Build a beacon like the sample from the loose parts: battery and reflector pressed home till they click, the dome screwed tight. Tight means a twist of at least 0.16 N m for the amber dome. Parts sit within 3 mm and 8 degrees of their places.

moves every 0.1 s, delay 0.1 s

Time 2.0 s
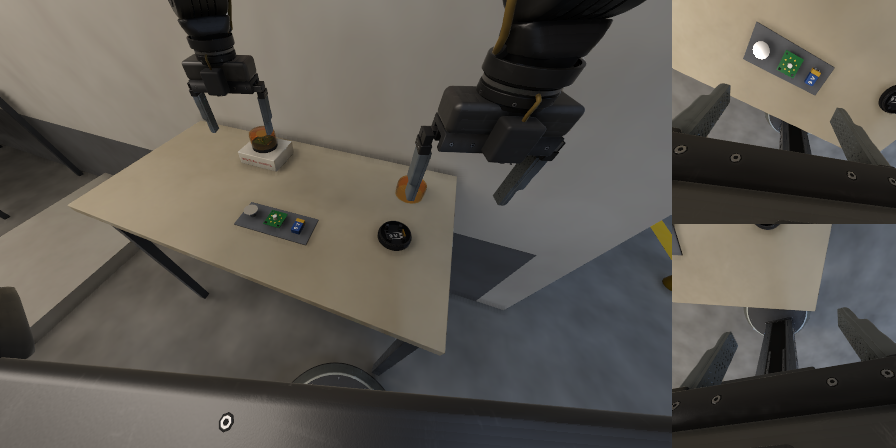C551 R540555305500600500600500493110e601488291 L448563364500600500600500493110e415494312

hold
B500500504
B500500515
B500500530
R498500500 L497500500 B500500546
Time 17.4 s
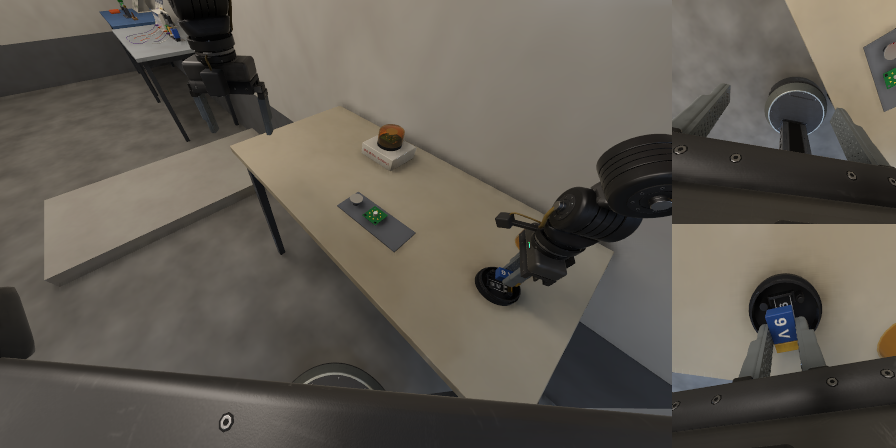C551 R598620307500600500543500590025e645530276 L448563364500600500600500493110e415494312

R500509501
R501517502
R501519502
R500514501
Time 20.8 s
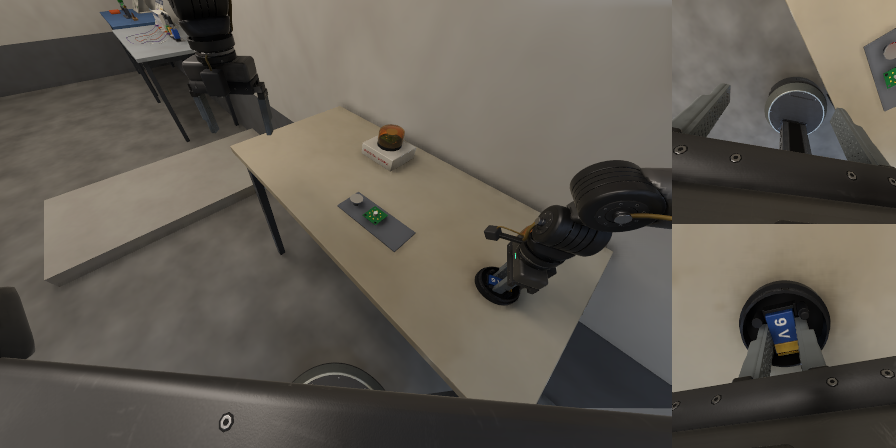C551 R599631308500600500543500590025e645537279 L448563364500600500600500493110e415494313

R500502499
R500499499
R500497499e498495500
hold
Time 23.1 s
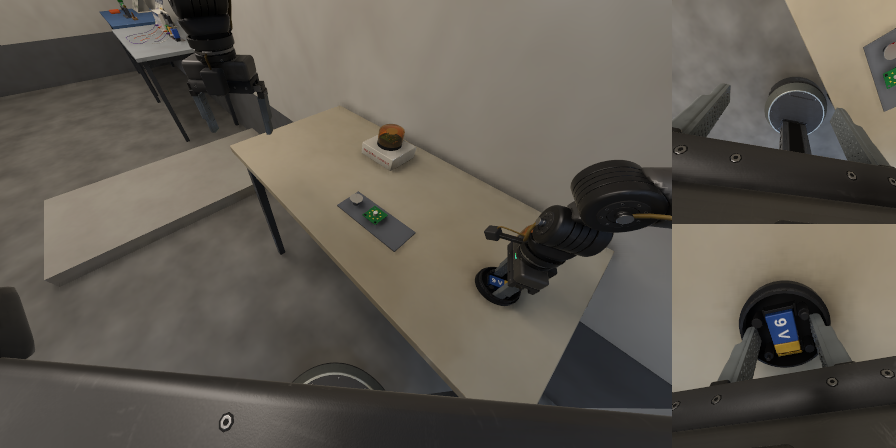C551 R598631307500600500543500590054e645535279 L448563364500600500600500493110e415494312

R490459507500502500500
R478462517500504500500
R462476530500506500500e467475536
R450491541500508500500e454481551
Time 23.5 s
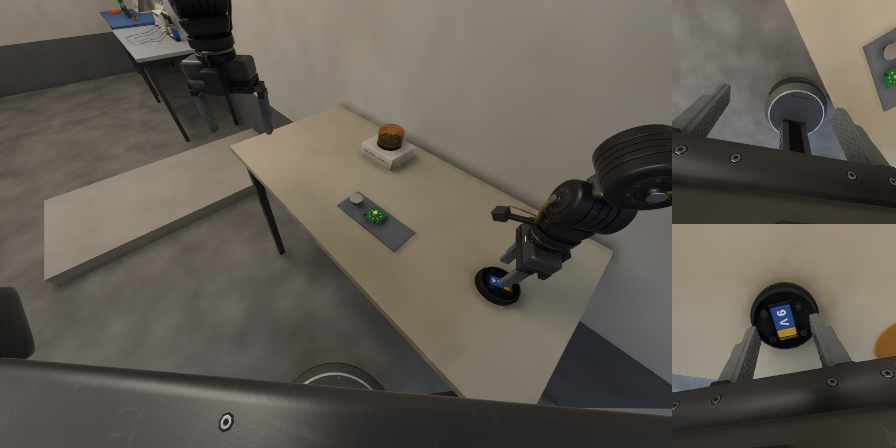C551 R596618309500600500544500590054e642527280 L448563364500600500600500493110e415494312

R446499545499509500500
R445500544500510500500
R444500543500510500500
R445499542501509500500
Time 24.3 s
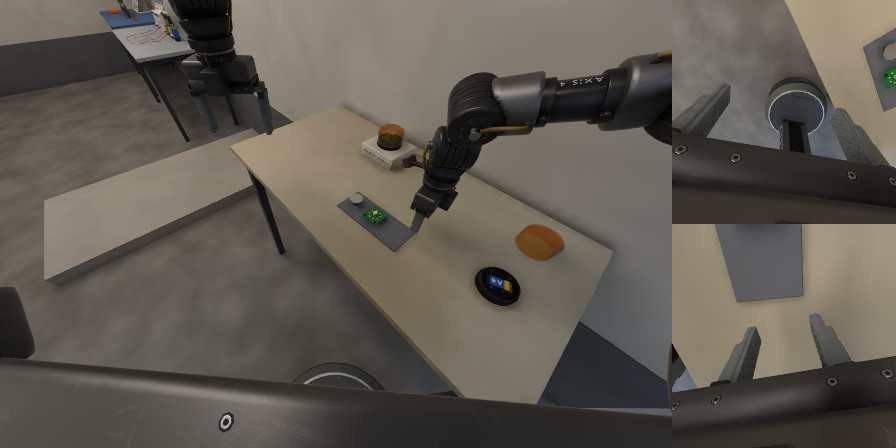C551 R551614345500600500566500575054e599522314 L448563364500600500600500493110e415494312

R453508539501507500500
R464512530501505500500
R476514521
R488512512
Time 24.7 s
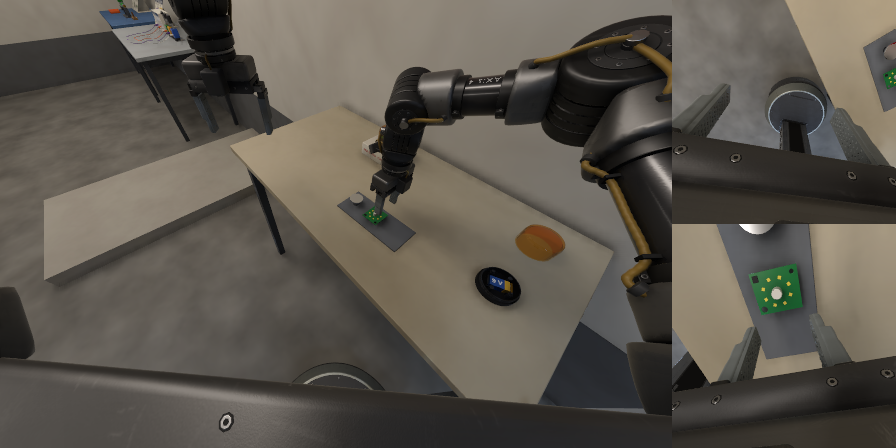C551 R532617360500600499574501568054e576527322 L448563364500600500600500493110e415494312

hold
hold
hold
hold
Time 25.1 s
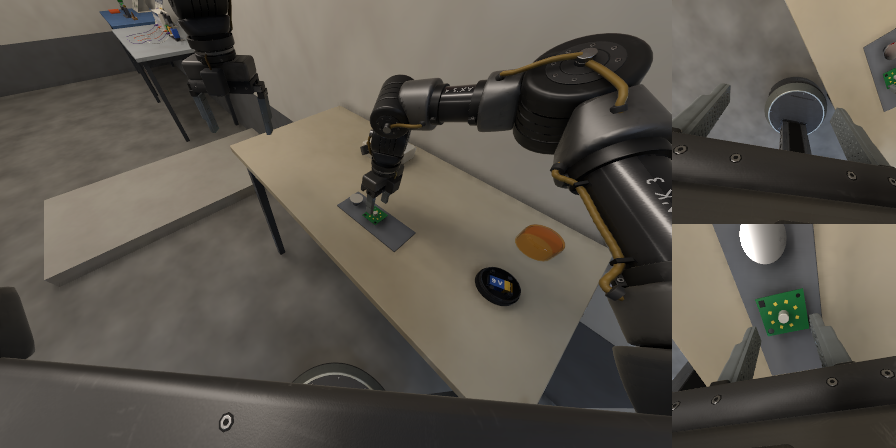C551 R529620363500600500574500567054e571530323 L448563364500600500600500493110e415494312

R500507500500500500524
R500514499
R500519499
R500518500
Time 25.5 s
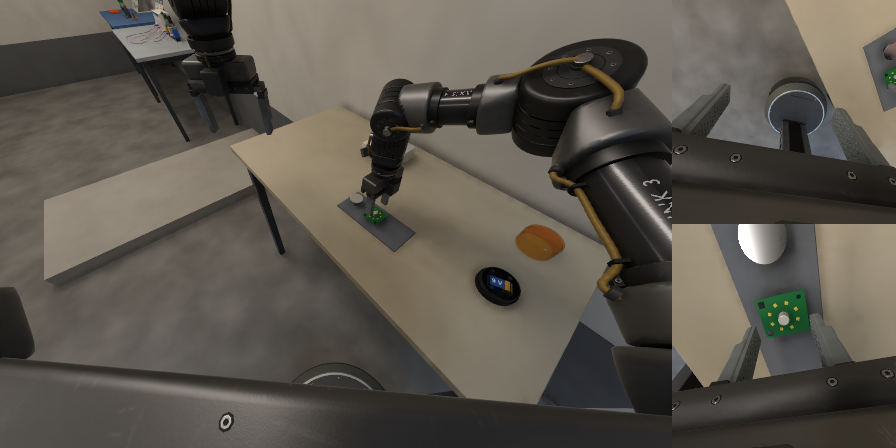C551 R529622363500600500574500567055e571532323 L448563364500600500600500493110e415494312

R500516500
R500513499
R500508500
R500503500
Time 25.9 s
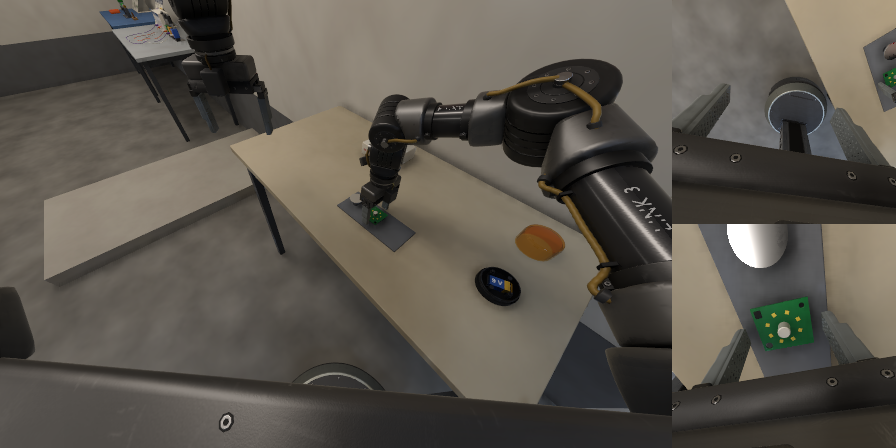C551 R529629363500600500574500567078e571536324 L448563364500600500600500493110e415494312

hold
hold
R500499500500500500460
R500500500500500500460
R500500500500500500460
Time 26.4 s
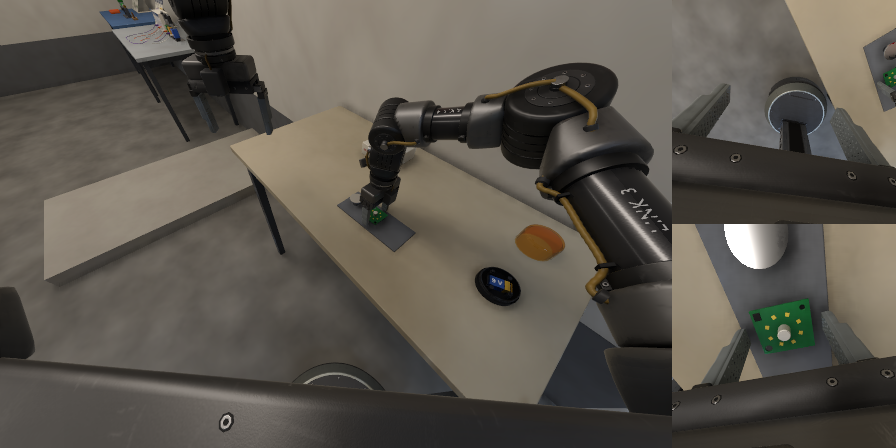C551 R529630363500600500574500567075e571537324 L448563364500600500600500493110e415494312

R500500499500500500460
R500500499500500500490
R500500500500500500490
R500493500500500500490
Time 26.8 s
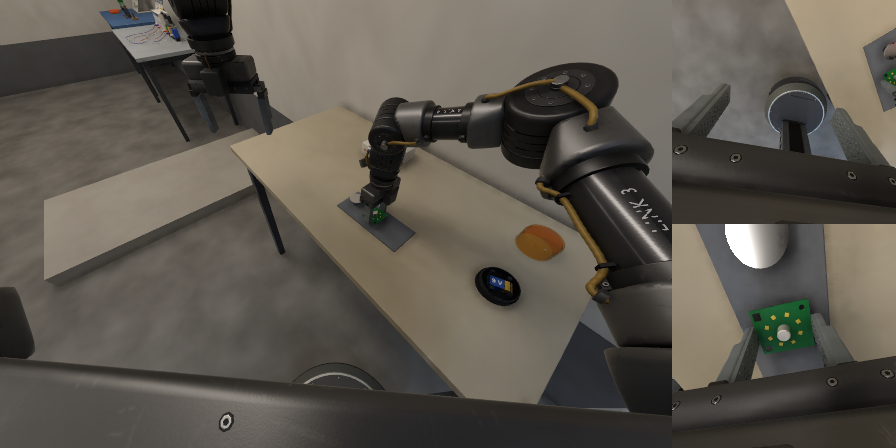C551 R529630362500600500574500567057e571537324 L448563364500600500600500493110e415494312

R501481501e501485497
R503472499e505478495
R507471494e511478494
R508479492e512484495
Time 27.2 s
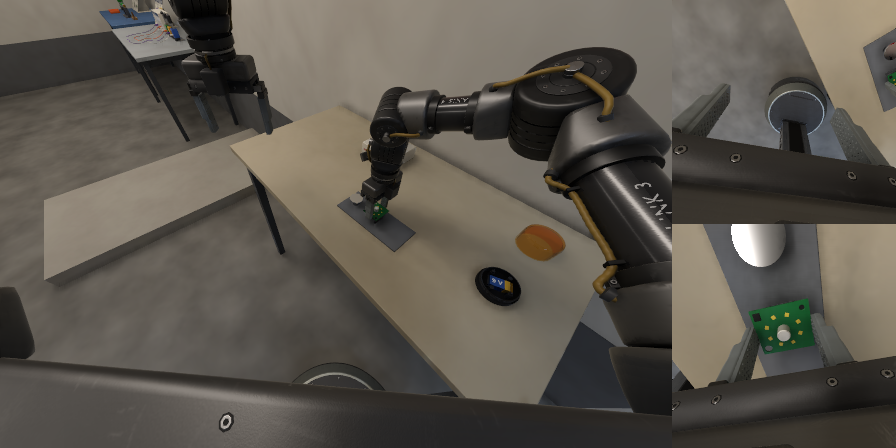C551 R529624363500600500574500567057e572532323 L448563364500600500600500493110e415494312

hold
hold
hold
hold
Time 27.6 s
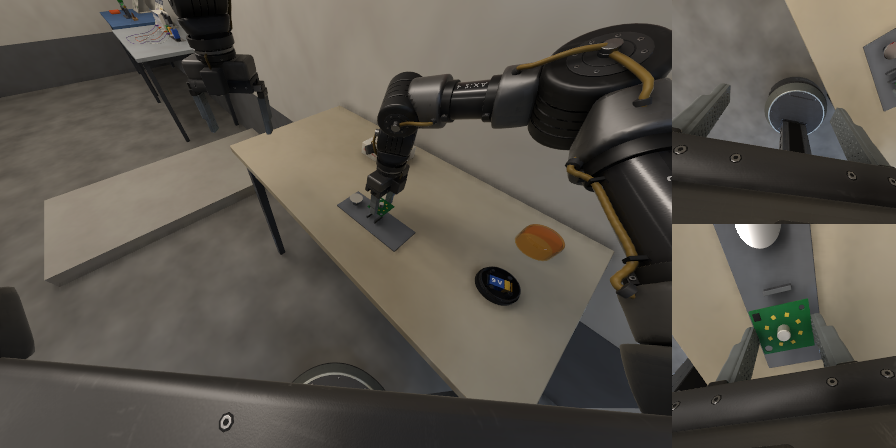C551 R531619361500600500574500567057e574528322 L448563364500600500600500493110e415494312

R504493497500495500500
R509487493500487500500
R517488488500475500500
R523495483500464500500
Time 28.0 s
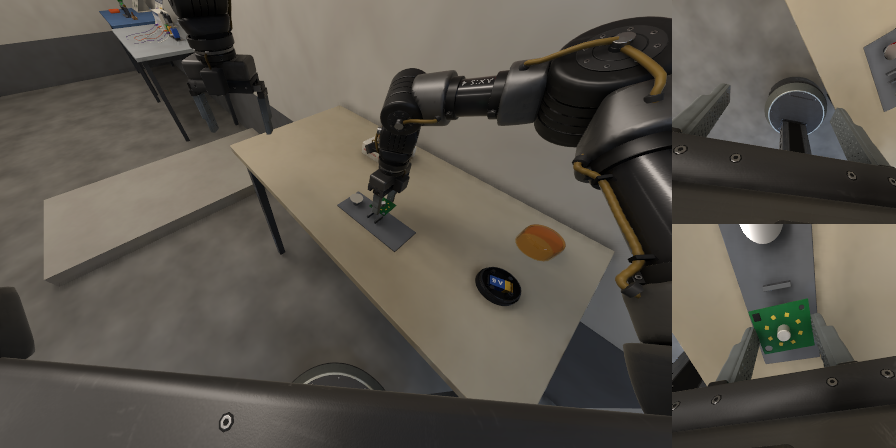C551 R533617360500600500571500570057e577526321 L448563364500600500600500493110e415494312

R527499479500458500500
R527499478500456500500e529485488
R526499477499456500500e526484487
R526498477499456500500e525484486
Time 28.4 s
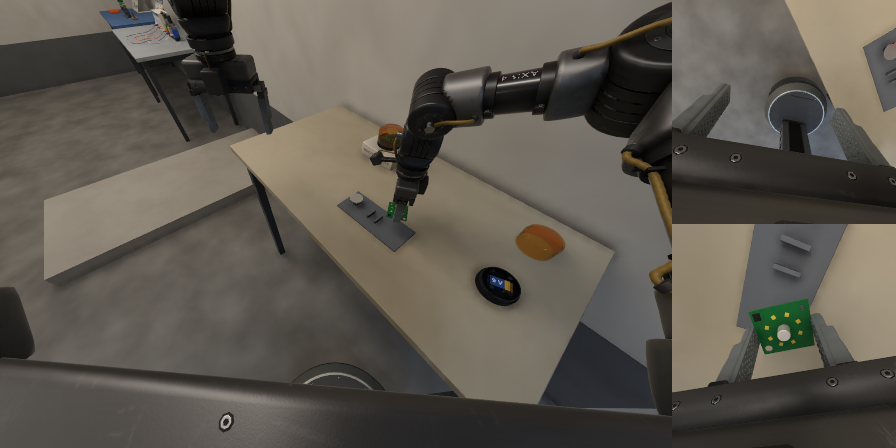C551 R541615353500600500528500596057e588520317 L448563364500600500600500493110e415494312

R526499478500456500500
R527499478500456500500
R528500478499456500500
R528500479500455500500e531501486
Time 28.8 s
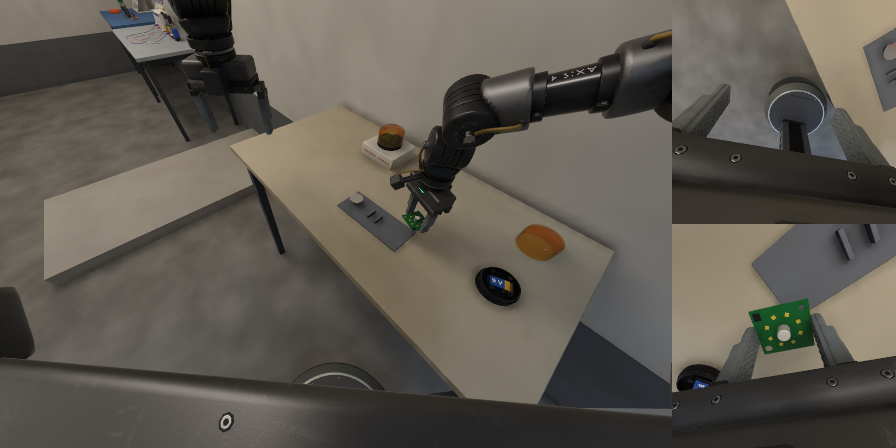C551 R552615344500600500467500594057e598515312 L448563364500600500600500493110e415494312

R527501478500456500500
R528501477500455500500e532505484
R528500477500455500500e530507483
R527500478500456500500
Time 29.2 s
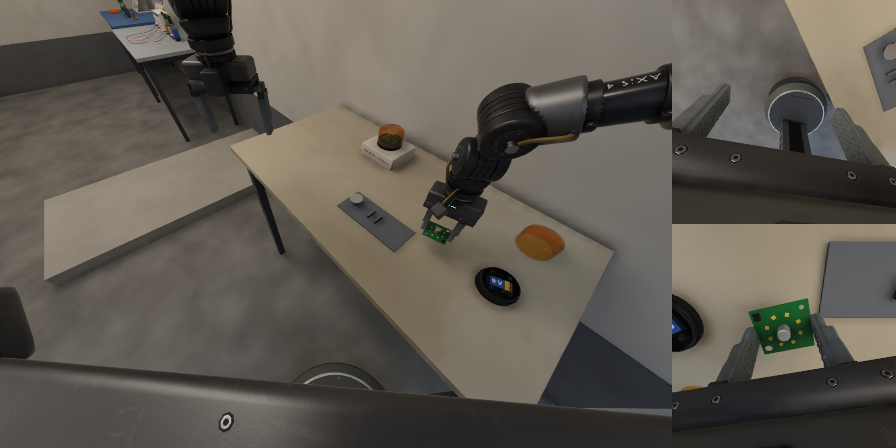C551 R565615334500600500414500550057e611516305 L448563364500600500600500493110e415494312

R527500478500456499500
R528500479500455499500e529508480
R528500478499455500500
R528501477499455500500
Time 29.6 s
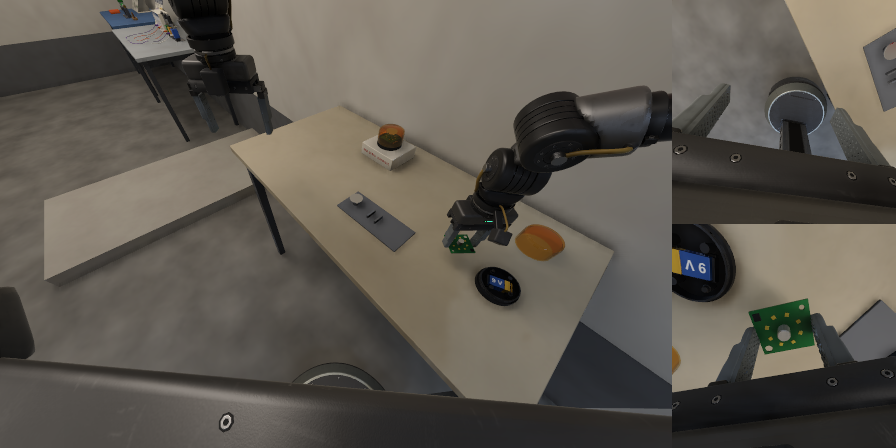C551 R576615326500600501400500490057e623518298 L448563364500600500600500493110e415494312

R528500477500456500500
R528501477500456500500
R529503477500458500500
R530507477500461500500e523509471
